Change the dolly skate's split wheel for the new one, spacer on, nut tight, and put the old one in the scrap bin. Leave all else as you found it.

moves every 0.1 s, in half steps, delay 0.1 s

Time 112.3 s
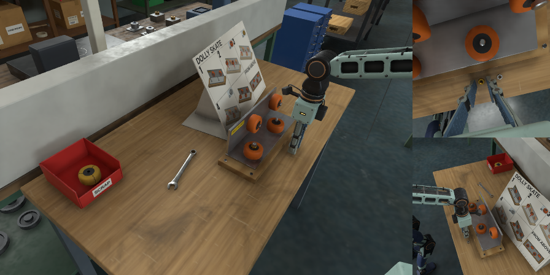C540 R582647419499600500557500582028e639548358

R500506500
hold
hold
R500500500500500500482
hold
hold
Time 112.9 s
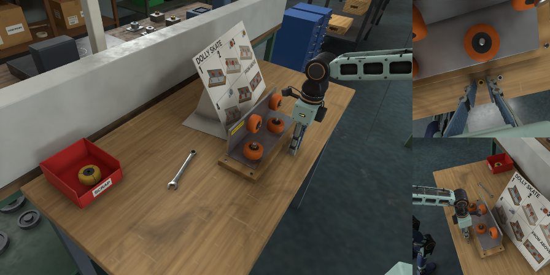C540 R582648419499600500557500582017e639549358

hold
hold
R500500500500500500493
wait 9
R500472500
R498444499
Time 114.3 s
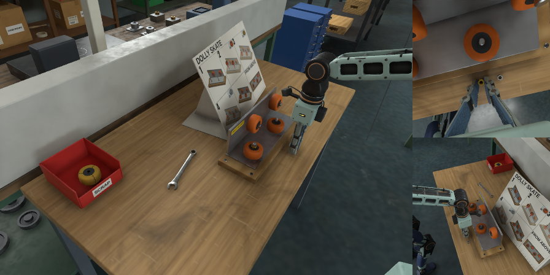C540 R582646419499600500557500582017e639548358

R496436502
R494442505
R494448508
R490446510
R474446531
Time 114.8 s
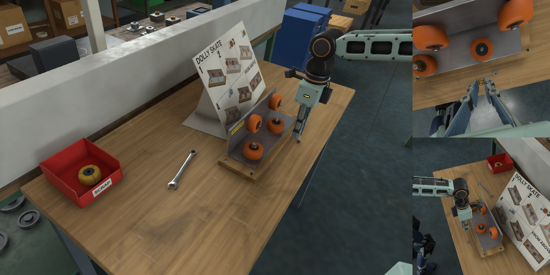C540 R581630421499600500557500582017e637542355

R457450556
R445472567
R446490565
R463506547
R480514525
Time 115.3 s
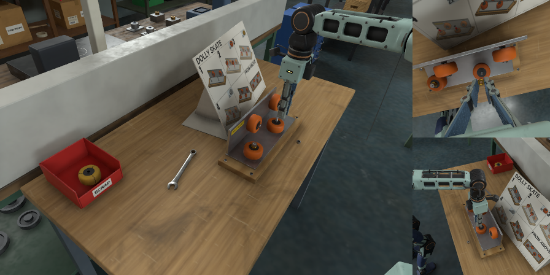C540 R568623435499600499557501582017e619549364

R496518509
R501518503
R502512501
hold
hold
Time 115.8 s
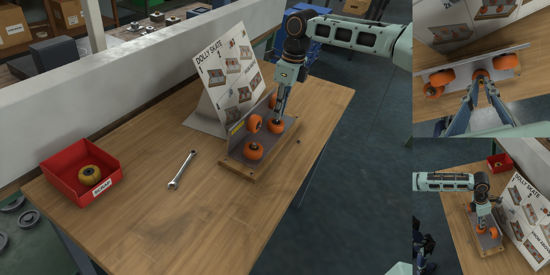C540 R568626437499600500557500582017e619551365

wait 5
R500502500
R500504500
R501506498
R501506498
R500506500
hold
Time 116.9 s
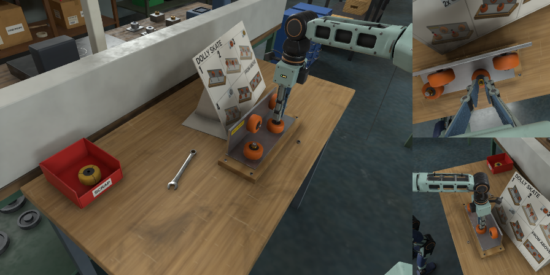C540 R568627436499600500557500582017e619551365

R498504499
R498504499
R500504500
hold
hold
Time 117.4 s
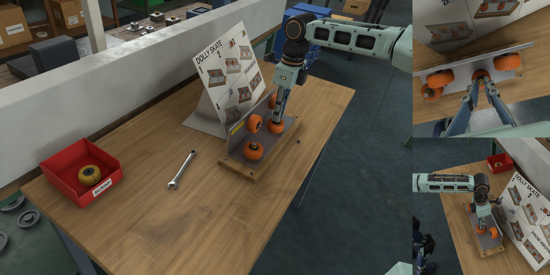C540 R568628436499600500557500582017e619552365

hold
R500504500
R500508500
R500512500
R501512498
R501510498
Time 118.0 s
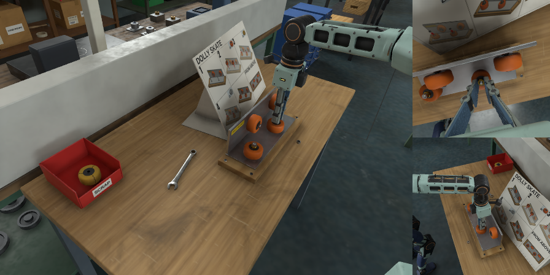C540 R568631436499600500557500582017e619552365

R500508500
hold
hold
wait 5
R500500500500500500514
R500500500500500500508
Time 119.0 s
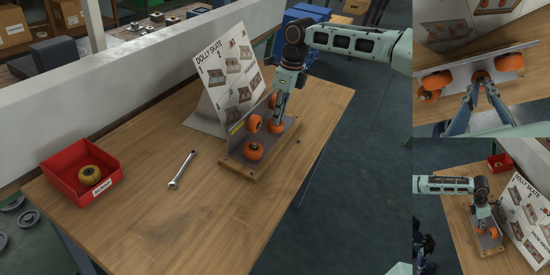C540 R568631436499600501557500582018e620553365

R500498500
hold
hold
hold
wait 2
R500478500
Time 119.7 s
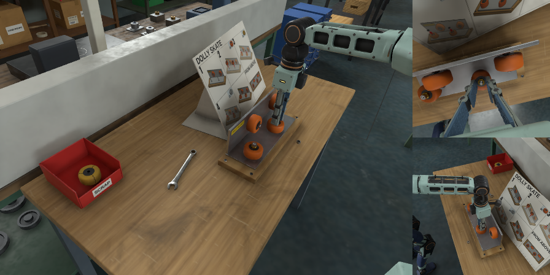C540 R568631436499600501557500582025e620552365

R503458499500498500500
R512462496500486500500
R526478494500474500500
R532488492500468500500
R531490490500466500500
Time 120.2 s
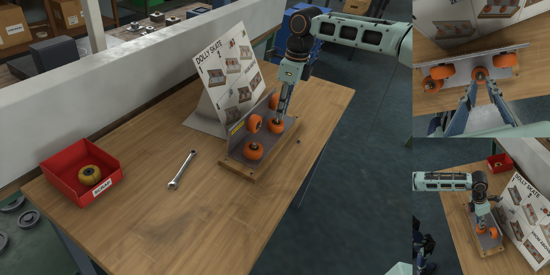C540 R571624435499600501545500589025e624549363

R529500489500470500500
R528508490500472500500
R528510490499472502500
R528510490498472499500
R530510491498474499500
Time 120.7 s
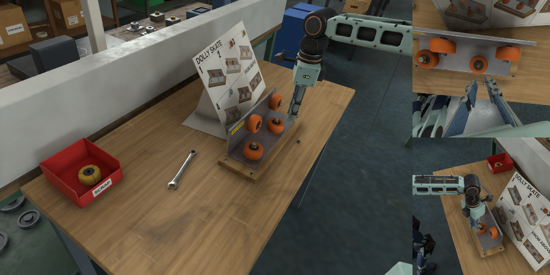C540 R579624432498600500519500598025e632548361

R527512492500472500500
R527526492500468500500
R524540492500466500500
R522548493500464500500
R522546493500466500500
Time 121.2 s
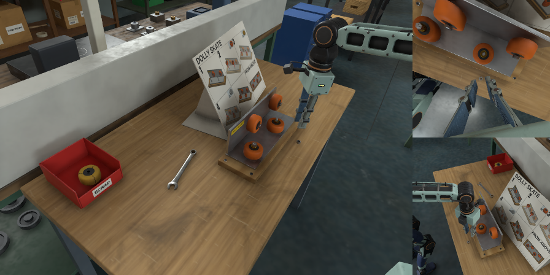C540 R586632430499600500489500599025e640552360

R513550495500470500500
R507552497498476499500
R500548500
R499536502500496500500
R500520500
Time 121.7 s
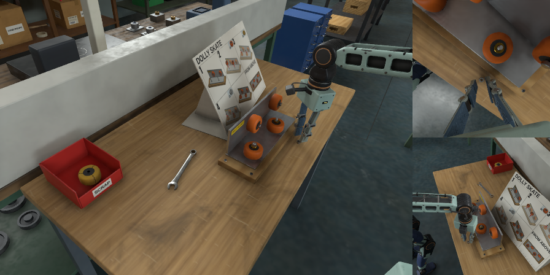C540 R589645429499600499469501595025e642558361

hold
hold
hold
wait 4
R500504500
R500508500
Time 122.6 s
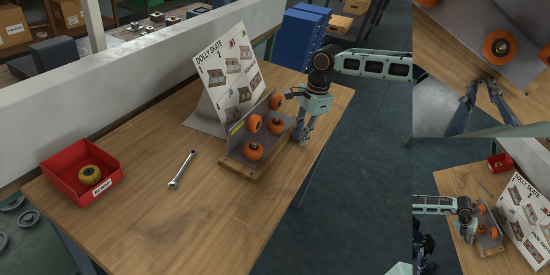C540 R589646429499600499468500595025e642559361

R500510500
R500506500
hold
R503502499
hold
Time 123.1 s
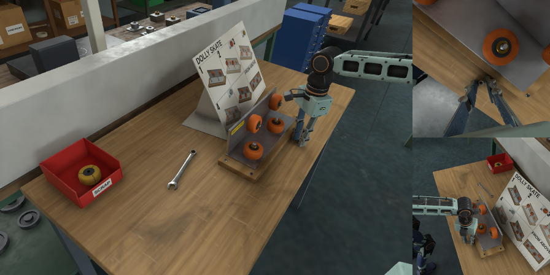C540 R589648429499600499468500595025e642559361

R500500500
R500500500500500500483
hold
R500500500
hold
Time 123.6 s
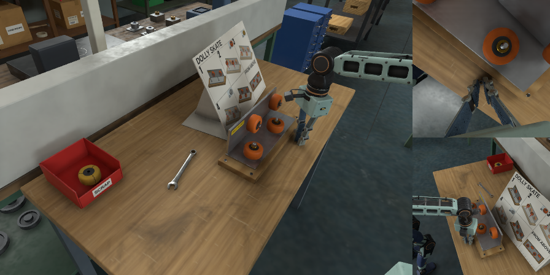C540 R589648429499600499468500595013e642559361

hold
R500500500500500500495
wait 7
R500472500500496500500
R497444501500490500500
R495434504500480500500
R492442504500470500500
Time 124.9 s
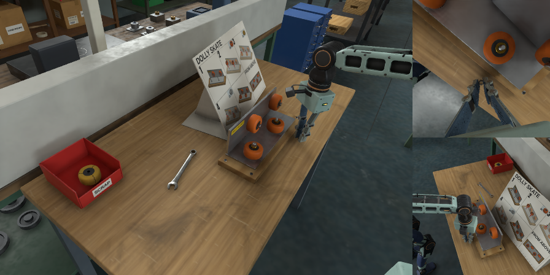C540 R589640429499600499463500593012e641555360

R491446503500466500500
R489448502500466500500
R482460505500466500500
R476476508500466500500
R470482509500466500500
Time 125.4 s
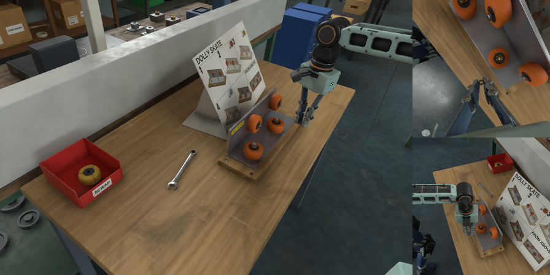C540 R585627430499600499436500577012e638552361

R470482509500466500500
R472482510500466500500
R474484509501468498500
R473490508501470498500
R473496508500472500500
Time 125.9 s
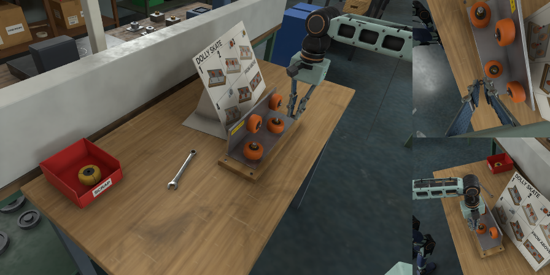C540 R578622433500600499415500553012e630553363

R474500509500474500500
R473500511502474501500
R472500510502476501500
R473500508500476500500
R478506507500478500500
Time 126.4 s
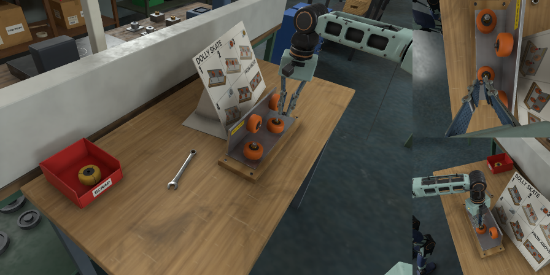C540 R570622435500600499405500531012e623556366

R487514505500482500500
R493518503500490500500
R497518501
R498512499
R500504500
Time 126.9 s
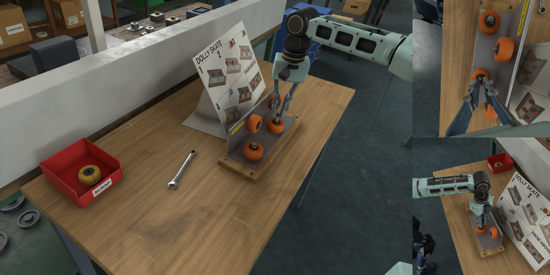C540 R568626436500600498402500520012e622558367

hold
hold
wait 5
R500504500
R502506501
R502506501
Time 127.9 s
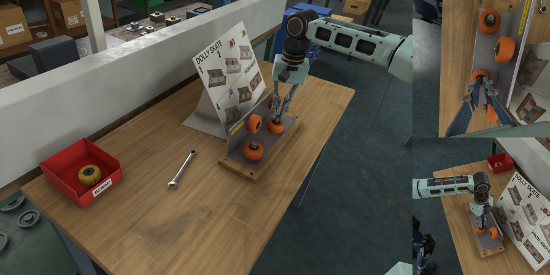C540 R568627436500600498402500520012e622559367

R500504500
R500506500
R500506500
R500504500
R500502500
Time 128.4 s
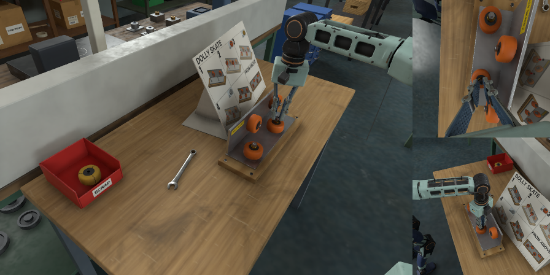C540 R568628436500600498402500520012e622559367

hold
R500504500
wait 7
R500504500500548500500
R500504500500596500500
R500504500500616500500
R500506500500616500500
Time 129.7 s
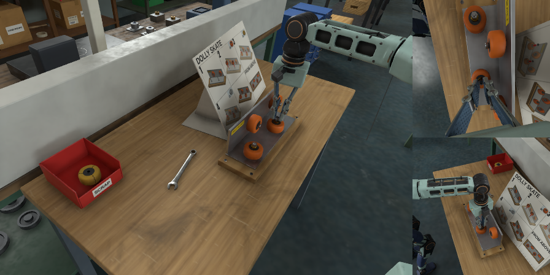C540 R568628436499600499421500561012e622557366

R499506502500616500500
R499504502498618499500
R499506502498616499500
R499506502500616500500
R501504503500616500500
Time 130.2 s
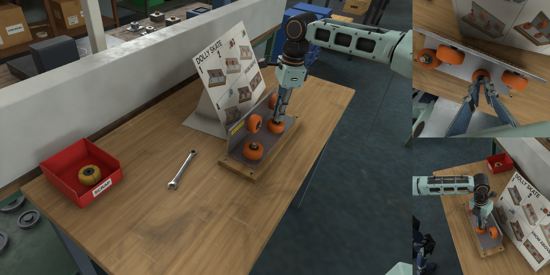C540 R568628436499600500518501598012e620554366

R501504503500616500500
R501504503500618500500
R501504503501618498500
R501504503501616498500
R501504503500616500500
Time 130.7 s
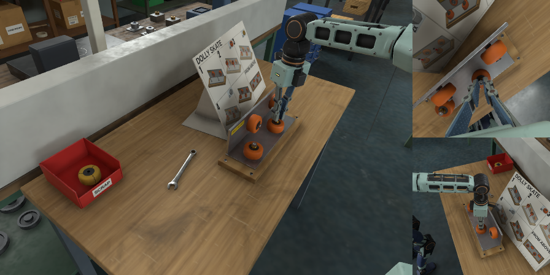C540 R568628436499600501596500530012e618550364

R501504503500618500500
R501504503501620498500
R501504503501618498500
R501504503500618500500e493490496
R502504501500618500500
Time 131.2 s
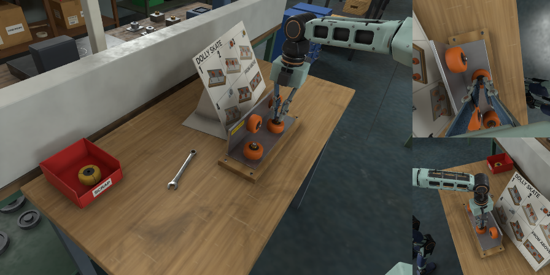C540 R568628436501600501571500429012e615546363

R502504501501618498500e503500499
R502504501501616498500
R502504501500616500500
R502502501500616500500
R502502501500610500500
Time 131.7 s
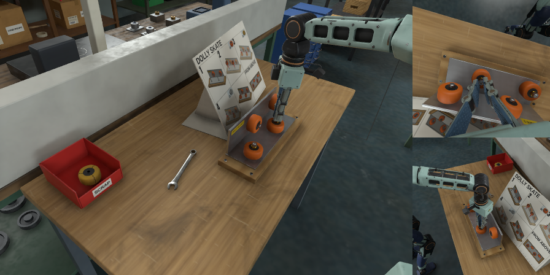C540 R568628436501600500470500405012e613544362

R502502501500570500500
R502502501500524500500
hold
hold
hold
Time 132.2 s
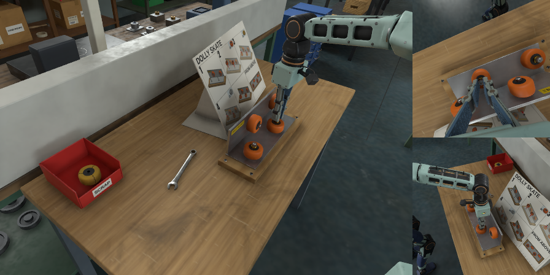C540 R568628436500600499433500426012e612543362

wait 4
R502502501501498498514
R502500501501498498509
hold
R500498500
hold
hold
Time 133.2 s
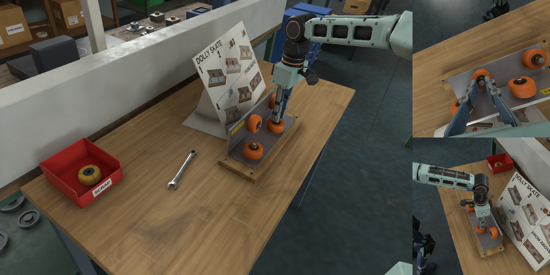C540 R568628436501600500434501425022e612543361

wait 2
R500500500498456499500
R500500500498410499500
R500502500500394500500
R503500499499394502500
R500500500500392500500
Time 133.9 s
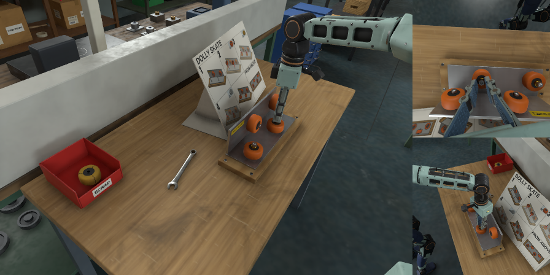C540 R569628436502600500490501401021e615546363

R499502502500392500500
R500500500500392500500
R500500500500394500500
R500500500500392500500
R500500500500392500500
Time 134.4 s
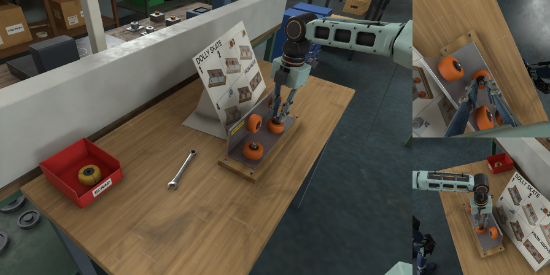C540 R568628437501600502579501438021e618550364

R501500498500392500500
R498500499500394500500
R498500499500394500500
R500502500498394499500
R502500501500394500500
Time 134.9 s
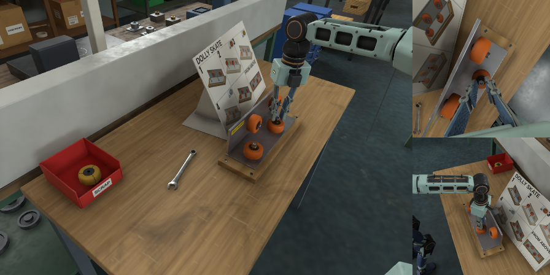C540 R568628437499600501594501534022e620554366

R500500500500394500500
R500500500501392498500
R499500502500394500500
R500500500500394500500
R500500500500394500500
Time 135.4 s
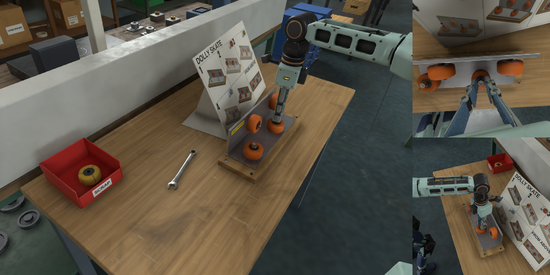C540 R568628436498600500521501598022e622557367

R500500500500394500500
R500500500500394500500
R502502501500394500500
R500500500500394500500e498498499
R500500500500392500500
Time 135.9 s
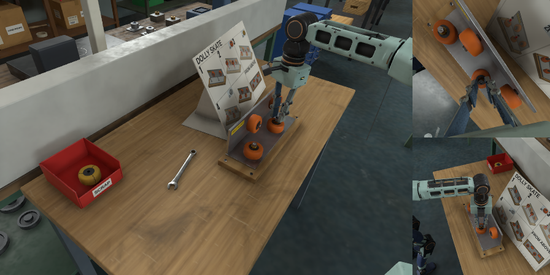C540 R568628436499600498429500570021e622560367

R497500501502400501500
R499502502500438500500
R502500501501478498500
hold
hold
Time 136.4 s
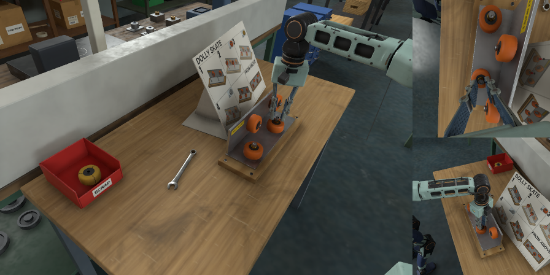C540 R568628436500600499402501520022e622560367

R500500500500500500486
hold
hold
hold
hold
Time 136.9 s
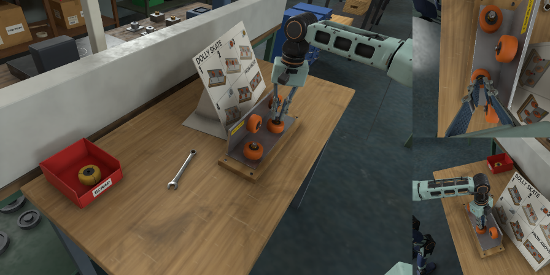C540 R568628436500600499402501520013e622560367

hold
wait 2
R500500500500550500500
R500500500500598500500
R500500500500616500500
R498500499500614500500
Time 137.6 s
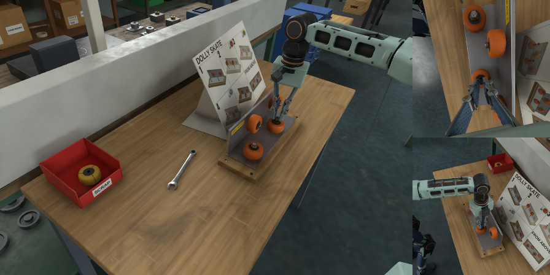C540 R568628436500600499421500561012e622558367

R498500499500616500500
R498500499500618500500
R499500502500616500500
R499500502500616500500
R499500502502616501500
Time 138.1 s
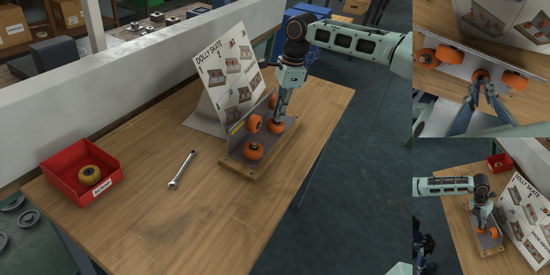C540 R568628436499600499518501598012e620555366

R498500503502616501500
R498500503500616500500
R498500503500618500500
R499500504503616499500
R499500504503616499500
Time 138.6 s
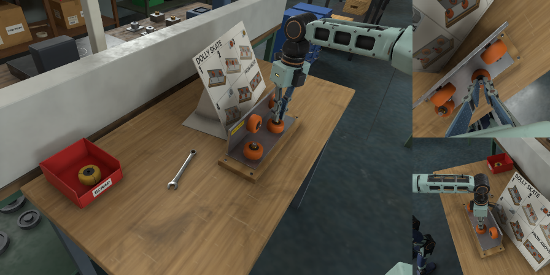C540 R568628436499600500596500529012e618551365

R499500504502616501500e486478493
R501500506502618501500
R501500506501616498500
R502500504501614498500
R502500504501616498500e499494497
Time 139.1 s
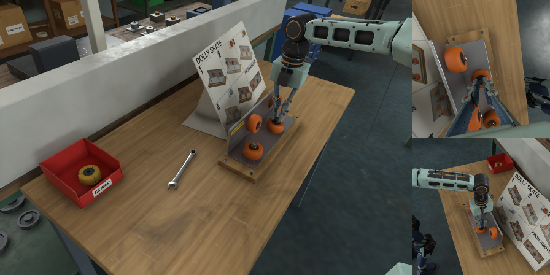C540 R568629436501600500571500429012e614546363

R502500504501618498500
R503500502500618500500e504500501
R503500502503616499500
R503500502501616498500
R503500502500608500500
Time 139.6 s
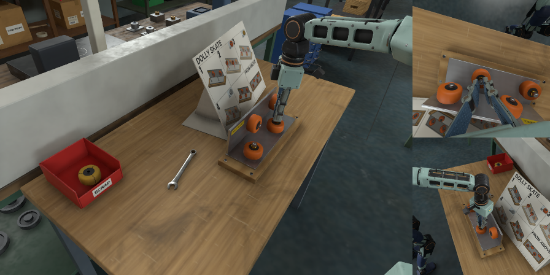C540 R568629436501600500469500405012e614545363

R504500501500566500500
R504500501501526498500
hold
hold
R504500501500498500515
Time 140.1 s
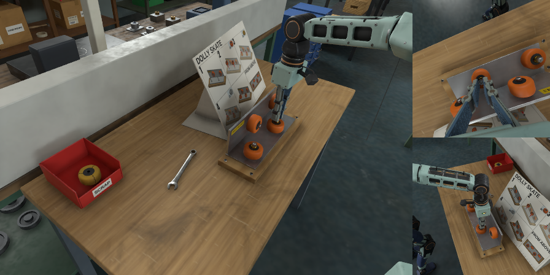C540 R568629436501600500433500425012e613544362

R504500501500498500509
hold
R498500499
hold
hold
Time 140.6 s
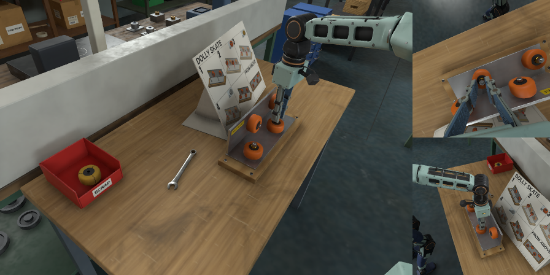C540 R569629436501600500434500425022e613544362

hold
R500500500500456500500
R500500500500412500500
R500500500500394500500
R497500501500392500500
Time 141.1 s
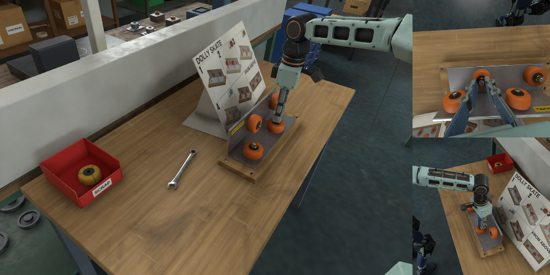C540 R569628436501600500480500402022e615546363

R500502500500392500500
R500502500500392500500
R501500498500394500500
R500500500500392500500
R500500500500392500500
